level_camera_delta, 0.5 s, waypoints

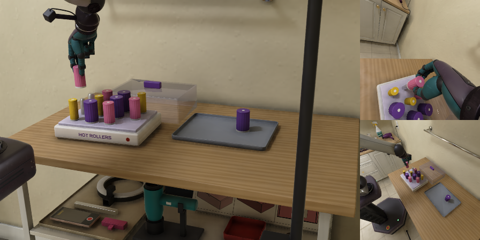R -296 302 1289, 0 100 0, -46 0 89, 23, tips 15 27 125, 24 66 126, 6 64 125, -10 43 56, -22 42 51. Base. Camera 488, -1 34 94, 100 2 0

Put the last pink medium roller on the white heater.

R497527500500500500485t503518495i499489497m500494498r500499500l500500500 B500500500
